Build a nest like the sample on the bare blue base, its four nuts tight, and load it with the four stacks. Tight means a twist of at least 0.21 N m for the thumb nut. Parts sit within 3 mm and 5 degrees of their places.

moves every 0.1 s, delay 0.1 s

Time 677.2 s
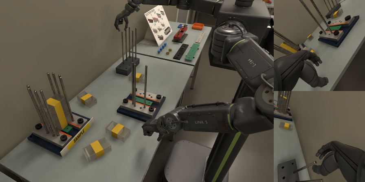C537 R480599542501600500401501484025t513521604i520558606m505559605r492534555l482532550e577561556 L521654376500600500576500435043t513489604i520433605m505433605r492466555l482467550e582563324

hold
R502502500
R502504501
R502508502
R502511502
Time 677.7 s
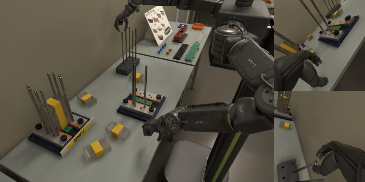C537 R480600542501600500401501484025t513521604i520558606m505559605r492534555l482532550e577561556 L521654376500600500576500435043t513489604i520433605m505433605r492466555l482467550e582563324

R501514502
R501514501
R501512501
R501508500
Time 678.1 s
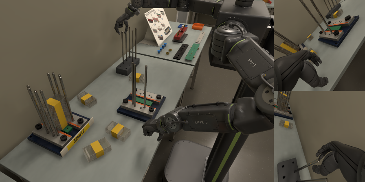C537 R480605543501600500401501484025t513521604i520558606m505559605r492534555l482532550e577563556 L521654376500600500576500435043t513489604i520433605m505433605r492466555l482467550e582563324

hold
hold
hold
R502500501
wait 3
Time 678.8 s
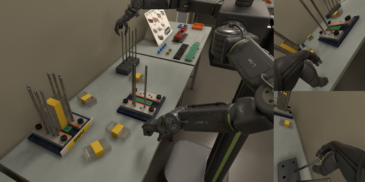C537 R480607543501600500401501484025t513521604i520558606m505559605r492534555l482532550e577564556 L521654376500600500576500435043t513489604i520433605m505433605r492466555l482467550e582563324

Rt500505500i500494500m500495500
hold
Ri500494500m500495500
Rt500503500i500494499m500495500
Rt500503500i500494500m500495500
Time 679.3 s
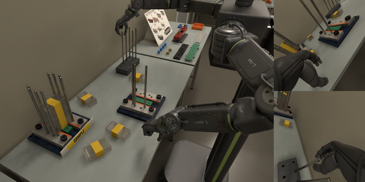C537 R480607543501600500401501484016t513525604i520553606m505554605r492534555l482532550e577564556 L521654376500600500576500435043t513489604i520433605m505433605r492466555l482467550e582563324

Rt500503500i500494500m500495500
Rt500504500i500495500m500495500
Rt500504500i500494499m500495500
Rt500504500m500495500
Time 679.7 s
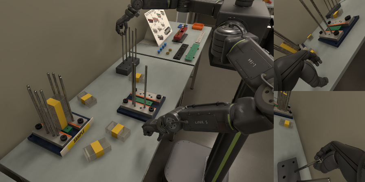C537 R480607543501600500401501484006t513528604i520546606m505548605r492534555l482532550e577564556 L521654376500600500576500435043t513489604i520433605m505433605r492466555l482467550e582563324

Rt499500500i499498500m500499500
Rt500505498i499499499m500498498r500500499l500501500
Rt501508497i498498499m500497498r500500497l500500498
Ri499498499
Ri499496499m500496498l501500498
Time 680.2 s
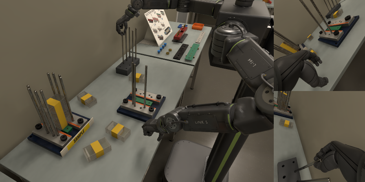C537 R480607543501600500401501484002t513530604i520543605m505546605r492534554l482533549e577564556 L521654376500600500576500435043t513489604i520433605m505433605r492466555l482467550e582563324

Rr500500498l501500498
Rr500500498
Rr500500498l500500498
hold
Rt500507498i499497499r500501498
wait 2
R501497500
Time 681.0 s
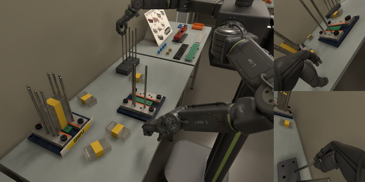C537 R480607543501600500401501484001t513530604i520543605m505546605r492534549l483533545e577564556 L521654376500600500576500435043t513489604i520433605m505433605r492466555l482467550e582563324

R501495500r500501499l500501499
R501491500
R502488500
R502484500
